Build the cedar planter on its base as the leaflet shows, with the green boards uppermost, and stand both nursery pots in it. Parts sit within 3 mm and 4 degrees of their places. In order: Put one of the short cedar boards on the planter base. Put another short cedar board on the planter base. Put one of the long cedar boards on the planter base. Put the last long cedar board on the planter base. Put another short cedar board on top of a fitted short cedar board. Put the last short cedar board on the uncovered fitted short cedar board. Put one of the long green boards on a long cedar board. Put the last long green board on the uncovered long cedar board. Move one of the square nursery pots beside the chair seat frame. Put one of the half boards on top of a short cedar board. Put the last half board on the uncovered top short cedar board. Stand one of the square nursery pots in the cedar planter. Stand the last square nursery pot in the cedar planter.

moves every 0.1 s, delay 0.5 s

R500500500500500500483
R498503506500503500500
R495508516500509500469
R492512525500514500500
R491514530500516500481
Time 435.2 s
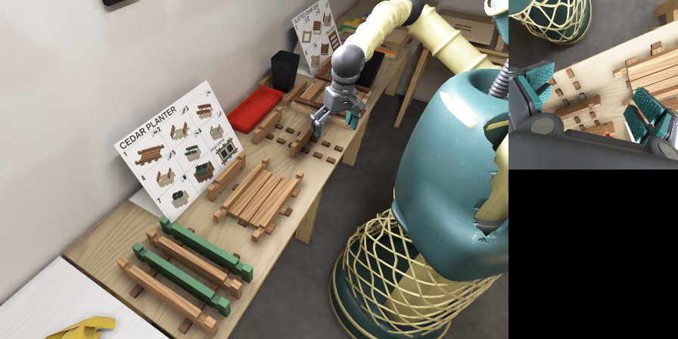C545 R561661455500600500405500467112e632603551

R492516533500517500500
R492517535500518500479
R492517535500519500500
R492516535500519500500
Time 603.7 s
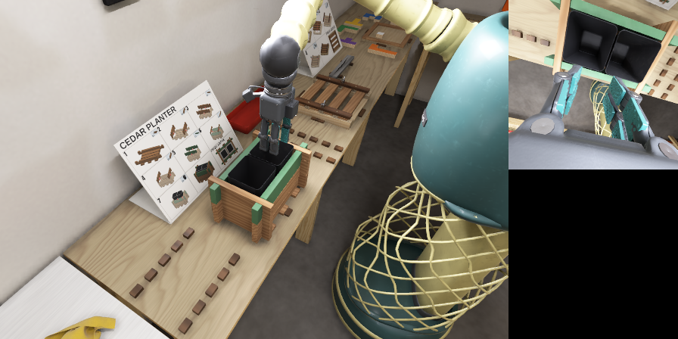C545 R512639414500600500552500585047e556566525

done
